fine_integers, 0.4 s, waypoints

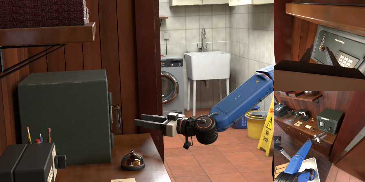R 693 355 1000, 97 23 8, -22 97 -12, 53. Camera -465 1730 1410, 64 -75 -16, -76 -64 -4
69315,35466,99970,-2625,14732,973,5308

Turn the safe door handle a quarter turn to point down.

done
